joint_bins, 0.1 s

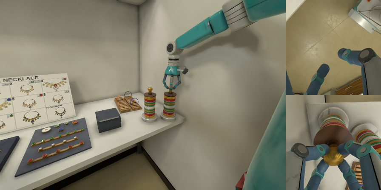R joints 72 80 -98 59 115 -67 -42, 459 -632 1004, 1 0 -100, 87 49 0, 22, tips 0 -17 122, 17 0 122, 0 18 122, -18 0 123. L joints 85 65 -51 97 -77 112 -45, 445 283 1258, 0 0 -100, -17 -99 0, 23, tips 0 18 123, 96 0 109, 0 -18 123, -96 0 109. Torso joints 560. Base. Head -46 21. Camera 140 -66 1194, 65 -67 -35, -72 -70 0

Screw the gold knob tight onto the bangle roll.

132 128 120 128 133 130 169 14 128 128 128 128 128 127 128 128 127 128 128 127 128 128 128 128 128 128 128 47 128 128 128 128 128 128 128 128 128 128 128 128 128 128 128 128 128 128
